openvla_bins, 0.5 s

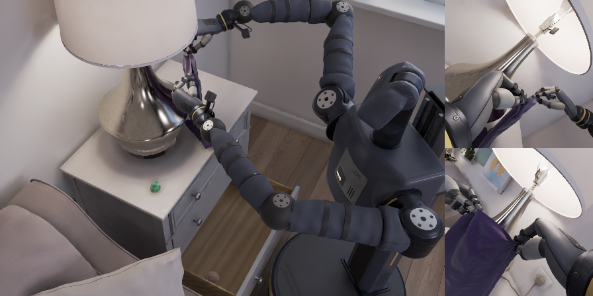R -112 -315 1534, -54 69 49, -77 -18 -61, 0, tips 18 42 124, 25 52 126, 6 46 124, -10 43 56, -22 42 51. L -102 -214 1442, 13 -71 69, 99 16 -3, 0, tips 14 -41 126, 25 -48 125, 6 -51 127, -10 -43 56, -22 -42 51. Camera 2007, 1 -66 -75

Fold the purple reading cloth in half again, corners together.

127 125 123 127 125 131 0 128 128 128 128 128 128 128 128 128 128 128 128 128 128 128 125 125 123 128 127 127 0 128 128 128 128 128 128 128 128 128 128 128 128 128 128 128
